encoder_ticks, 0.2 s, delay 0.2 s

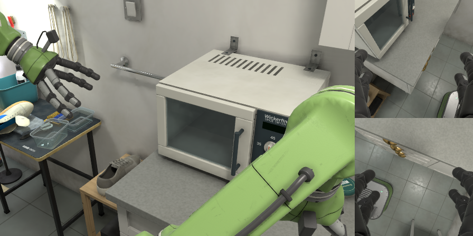R joints 40 -8 79 58 133 160 149, 482 -420 1148, 35 16 -92, 40 -92 -1, 110, tips 18 -63 147, 18 63 147, -18 63 147, -18 -63 147. L joints 13 -2 64 67 99 -130 87, 583 112 1198, 36 -70 -61, -89 -46 0, 126, tips 18 74 147, 18 -74 147, -18 -74 147, -18 74 147. Torso joints 816. Camera 66 -489 1559, 73 47 -49, 54 -84 0
2503,1957,2950,2707,3557,3866,3744,110,18,-63,147,18,63,147,-18,63,147,-18,-63,147,2191,2029,2775,2810,3170,570,3036,126,18,74,147,18,-74,147,-18,-74,147,-18,74,147,816

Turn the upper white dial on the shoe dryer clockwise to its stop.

2401,1953,2988,2656,3480,3711,3465,85,18,-53,147,18,45,147,-18,45,147,-18,-45,147,2192,2028,2775,2810,3171,569,3035,126,18,74,147,18,-74,147,-18,-74,147,-18,74,147,816
